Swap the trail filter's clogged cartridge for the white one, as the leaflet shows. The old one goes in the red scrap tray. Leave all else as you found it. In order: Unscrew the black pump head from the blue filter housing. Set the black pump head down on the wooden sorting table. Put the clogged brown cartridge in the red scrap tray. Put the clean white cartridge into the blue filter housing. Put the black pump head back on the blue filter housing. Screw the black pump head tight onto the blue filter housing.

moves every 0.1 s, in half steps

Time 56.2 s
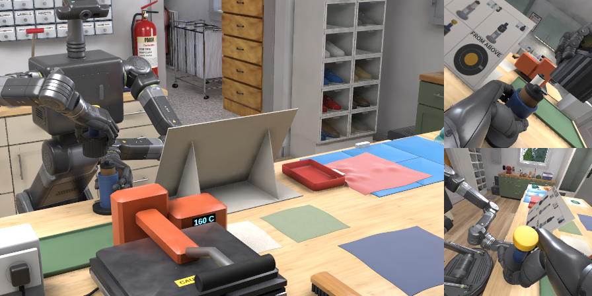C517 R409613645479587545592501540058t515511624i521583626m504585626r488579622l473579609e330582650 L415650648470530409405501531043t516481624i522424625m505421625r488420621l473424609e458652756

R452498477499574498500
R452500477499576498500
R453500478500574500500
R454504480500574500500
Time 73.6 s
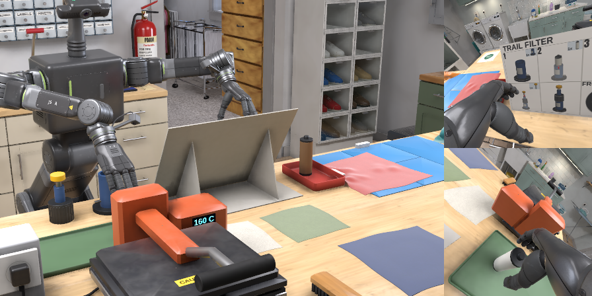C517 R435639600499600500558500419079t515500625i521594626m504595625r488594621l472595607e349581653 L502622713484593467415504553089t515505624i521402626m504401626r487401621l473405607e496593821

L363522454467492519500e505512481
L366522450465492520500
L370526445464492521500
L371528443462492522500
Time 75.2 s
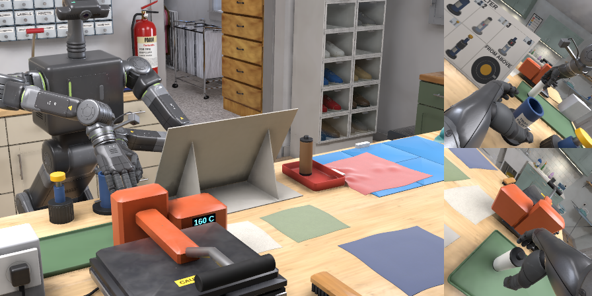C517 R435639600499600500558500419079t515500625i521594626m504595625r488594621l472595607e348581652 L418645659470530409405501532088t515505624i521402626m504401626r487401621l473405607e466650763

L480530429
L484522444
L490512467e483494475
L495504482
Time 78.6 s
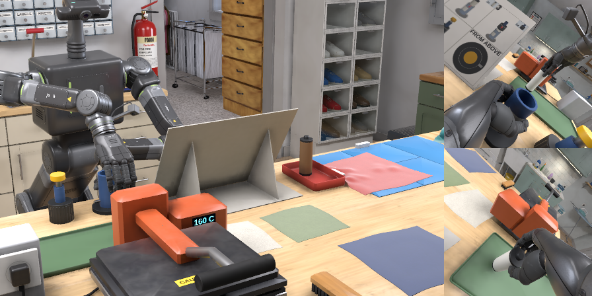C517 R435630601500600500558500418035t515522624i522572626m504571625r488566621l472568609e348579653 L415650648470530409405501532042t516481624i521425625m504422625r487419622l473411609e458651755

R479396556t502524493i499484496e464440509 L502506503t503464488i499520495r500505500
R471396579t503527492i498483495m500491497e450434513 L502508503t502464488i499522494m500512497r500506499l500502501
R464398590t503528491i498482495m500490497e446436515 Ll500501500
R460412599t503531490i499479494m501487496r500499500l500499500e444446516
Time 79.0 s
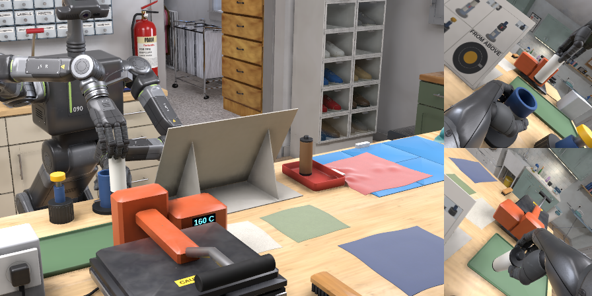C517 R428611615500600499558500418034t516522624i521572626m503570625r488566621l472568609e338567655 L415650648470529409405502532040t516480624i521426625m504423625r487420621l473413610e458651755

R456430613t503532490r500497500l500497500e436452518 Ll500499500
R454456625 L503506505
R453478631t503531490
R457500619501500502500t502529491i498481495m500489497
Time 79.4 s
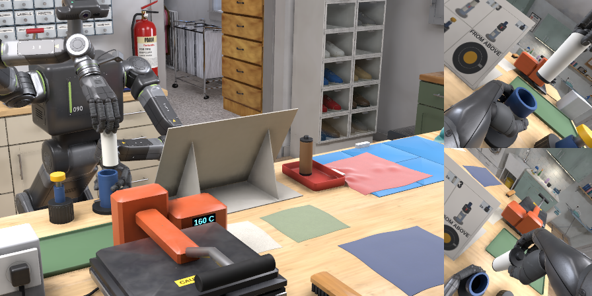C517 R419603639500600499558499418034t516522624i522572626m504570626r488563621l472565609e326559658 L415650648470529409405502532040t516480624i521426625m504423625r487420621l473413610e458651755

R469524591t502527492i498482495e472492507
R481536559t502525493i498483496
R492532530t502524493m501490497
R498518513i499484496
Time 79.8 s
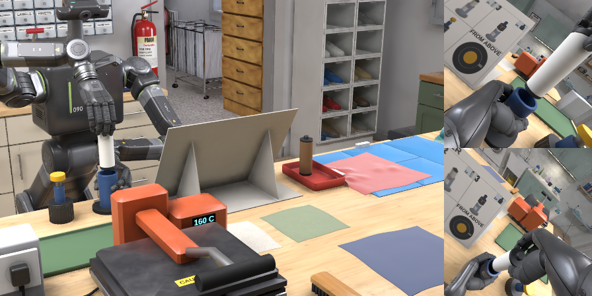C517 R416609649500600499558500418034t516522624i521572626m504570626r488563621l472565609e322559659 L415650648470529409405502532040t516480624i521426625m504423625r487420621l473412610e458651755

R500508504t502523494
Rt501522494
Rm500491497 Lt500465488
hold
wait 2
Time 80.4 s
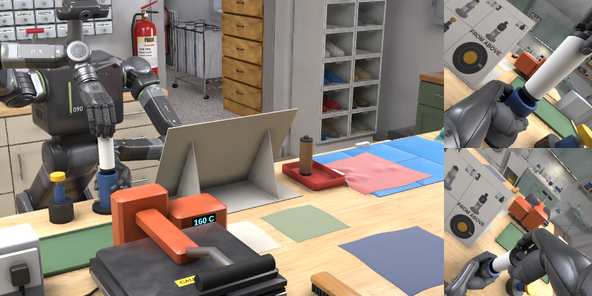C517 R416610649499600500558500418034t516522624i521572626m503570626r488563621l472565609e322559658 L415650648470529409405502532040t516480624i521426625m504423625r487420621l473412610e458651755

R502496503
R505496504
hold
hold
hold
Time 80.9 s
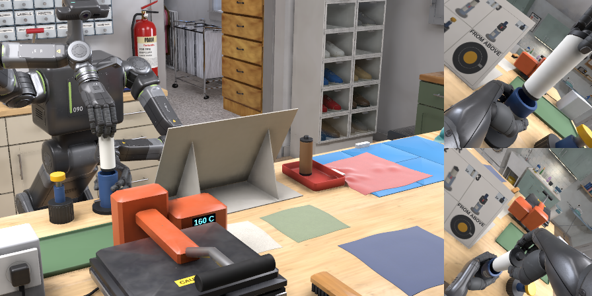C517 R416610649499600500558500419034t516522624i521572626m503570626r488563621l472565609e323559659 L415650648470529409405502532040t516480624i521426625m504423625r487420621l473412610e458651755

hold
R499498505
R496498509
R494502510
R498506508
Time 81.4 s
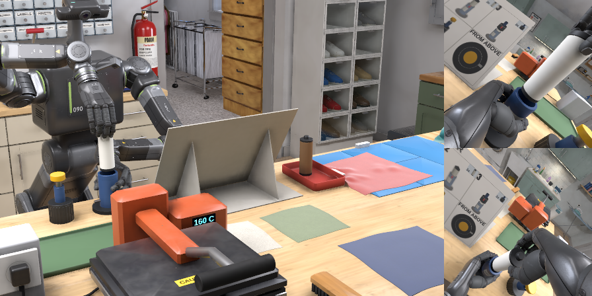C517 R415611650499600500558500418034t516522624i521572626m503570626r488563621l472565609e322559659 L415650648470529409405502532040t516480624i521426625m504423625r487420621l473412610e458651755

R500508504 Lt499465488m501512497r501505500
R502508503
R502508503
R499510503
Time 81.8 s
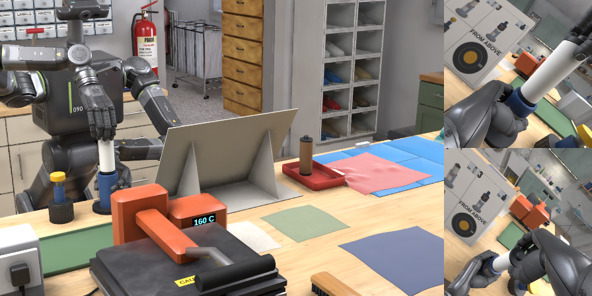C517 R416613650499600500558500419034t516522624i521572626m503570626r488563621l472565609e323560658 L415650648470529409405501532040t516480624i521426625m505423625r488420622l473412610e458651755

R499510503
R499508503
R500504504t500523494m501490497
hold
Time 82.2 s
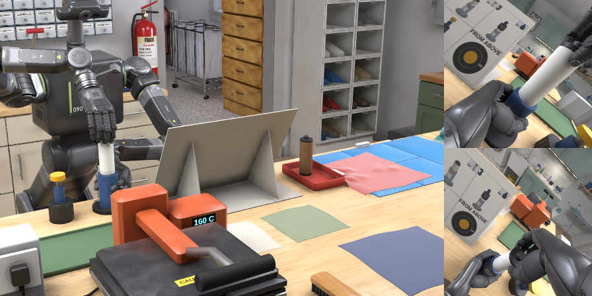C517 R415615650499600500558500418034t515522624i521572626m503570626r488563621l472565609e323561658 L415650648470529409405501532040t516480624i521426625m505423625r488420622l473412610e458651755

hold
hold
R501512502
R501528502
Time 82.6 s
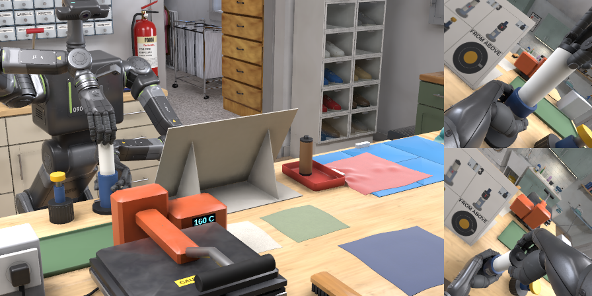C517 R415616650499600500558500419034t515521624i521572626m503570626r488563621l472565609e323561657 L415650648470529409405501532040t516480624i521426625m505423625r488420622l473412610e458651755

R501546502e505514493
R502556503e507516492
R502564503e507522489
R502566503e509526488
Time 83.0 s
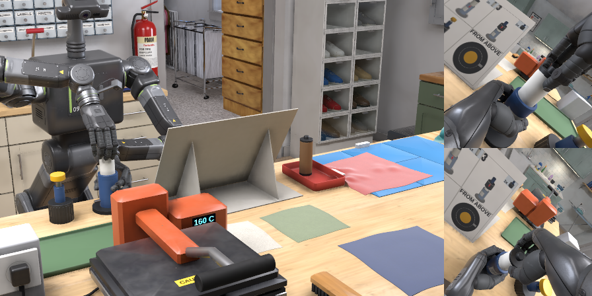C517 R416628650499600500558500418034t515521624i521572626m503570626r488563621l472565609e324565656 L415650648470529409405501532040t516480624i521426625m505423625r488420622l473412610e458651755

R501558502
R502546503
R501528502
R501516502
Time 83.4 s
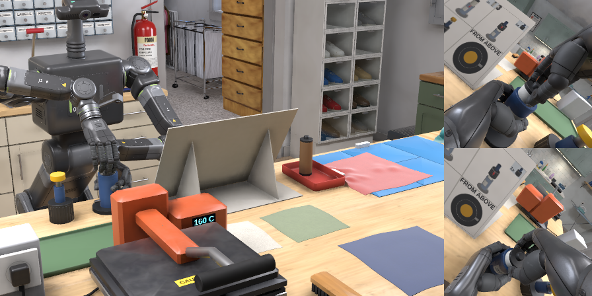C517 R416637650499600500558500419034t515521624i521572626m503570626r488563621l472565609e326569654 L415650648470530409405501532040t516480624i521426625m505423625r488420622l473412610e458651755

hold
hold
R501498502
hold
hold
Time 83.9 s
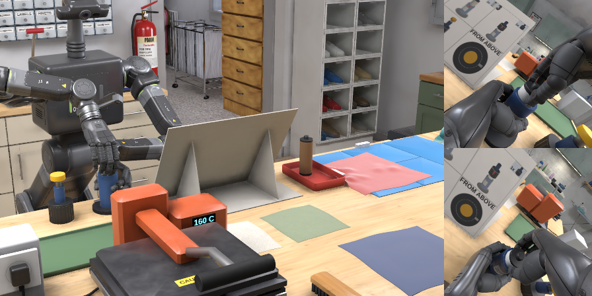C517 R416637650499600500558500419034t515521624i521572626m503570626r488563621l472565609e326569654 L415650648470529409405501532040t515480624i521426625m505423625r488420621l473412610e458651755

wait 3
Lt498465488i499521495r500506499
hold
Rt501522494
R499498503t501511498i500493499m501495499
R498500504t500499500i500501500m500500501
R496500505m500501500r500501500l500501500
Rt500499500i500502500m500502500r500502500l500502500
Rt500498500i500502500m500502499r500503500l500503500
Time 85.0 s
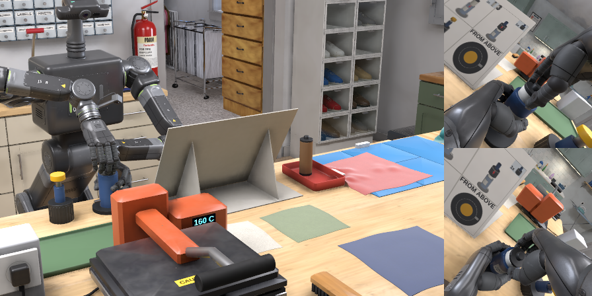C517 R415637650499600500558500419039t515519624i521574626m503572626r488564621l472566609e325569654 L415650648470529409405501532040t515480624i521426625m505423625r488420621l473412610e458651755

Rt500497500i500503500m500503500r500504500l500504500
Rt500492500i500508499m500509499r500514500l500513500
Rt500489500i500512500m500513500r500521500l499520500
Rt500485500i500515500m501518499r500519501l499521499
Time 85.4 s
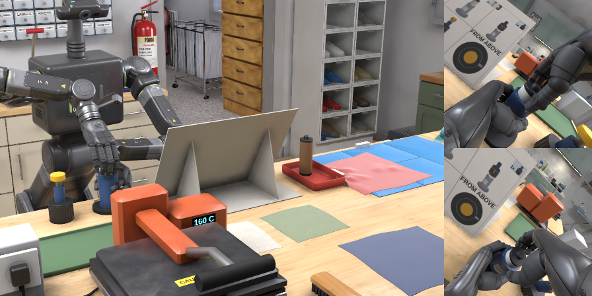C517 R415637650499600500558500419058t515510624i521584626m503583626r488581622l472583610e325569654 L415650648470529409405501532040t515480624i521426625m505423625r488420621l473412610e458651755

Rt500484500i500516500m501518500r500520500l501518496
Rt500487500r500515500l501511496
Rl501507497
hold
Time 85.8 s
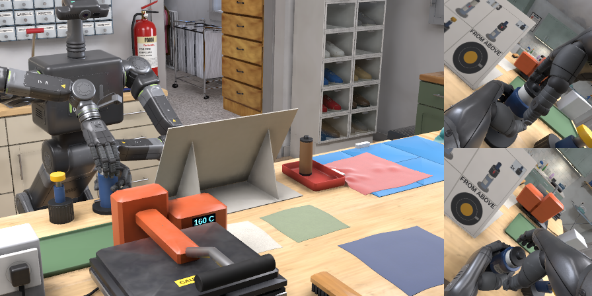C517 R415637650499600500558500419087t515495624i521597626m504598626r488598622l473596606e325569654 L415650648470529409405501532040t515480624i521426625m505423625r488420621l473412610e458651755

hold
hold
R502498503
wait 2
R502488503
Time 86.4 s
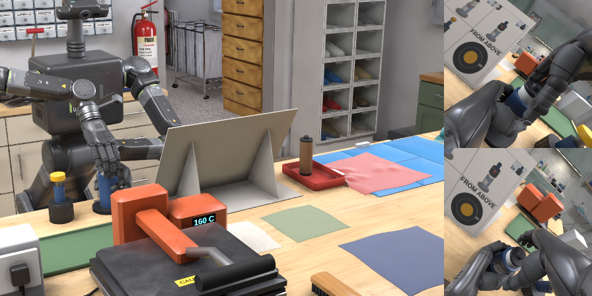C517 R415637650499600500558500419088t515495624i521597626m504598626r488599622l472599605e325569654 L415650648470529409405501532040t515480624i521426625m505423625r488420621l473412610e458651755

R500476504
R495448499501500497500
R485422490504500495500
R455424470510500485500e416500514
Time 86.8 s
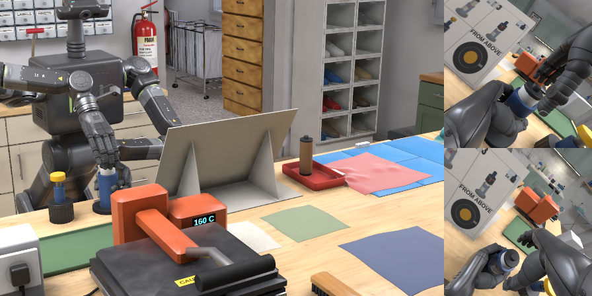C517 R414629650501600501558500418088t515495624i521597626m504598626r488599622l472599605e322567655 L415650648470529409405501532040t515480624i521426625m505423625r488420621l473412610e458651755

R420456449519500473500e359544516
R391486431528500464500e327580527
R383498424530500460500e336592543
R388504426527500462500
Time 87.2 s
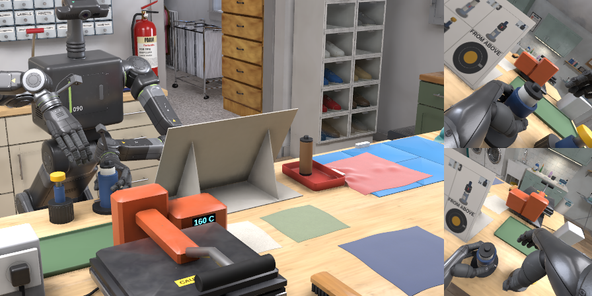C517 R397623638522596517558501419088t515495624i521597626m504598626r488599622l472599605e293579660 L415650648470530409405501532040t515480624i521426625m505423625r488420621l473412610e458651755

R401510432524502466500
R427518449517500474500
R460526470510500485500
R485524490504500495500
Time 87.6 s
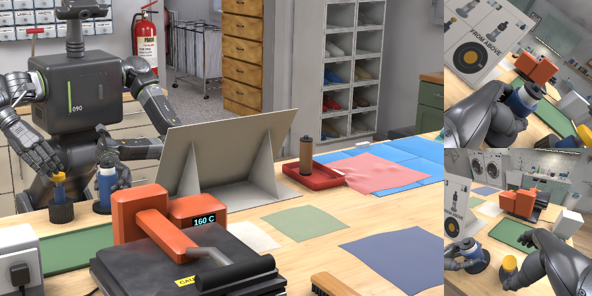C517 R383626628539588528558500419088t515495624i521597626m504598626r488599622l472599605e278590668 L415650648470530409405501532040t515480624i521426625m505423625r488420621l473412610e458651755

hold
R501502502
hold
hold
R505524504
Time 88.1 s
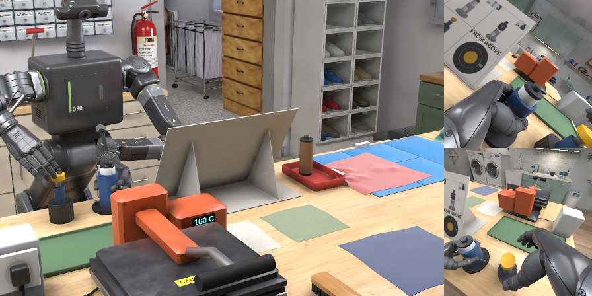C517 R382628627540587529558501418088t515495624i521597626m504598626r488599622l472599605e277591668 L415650648470529409405501532040t515480624i521426625m505423625r488420621l473412610e458651755

R507552508
R510580513
R512592514
R515596514
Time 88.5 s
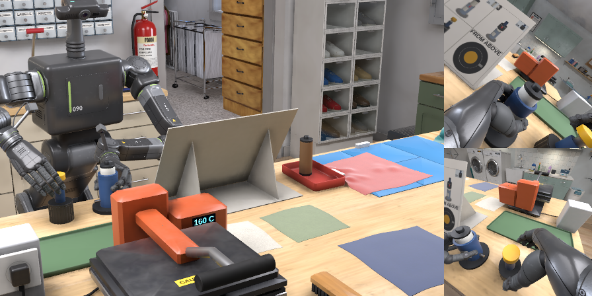C517 R383642629540587529558501419088t515495624i521597626m504598626r488599622l472599605e278593667 L415650648470529409405501532040t515480624i521426625m505423625r488420621l473412610e458651755

R515588514
R513562511e514502488
R509540508e511498491
R506516506
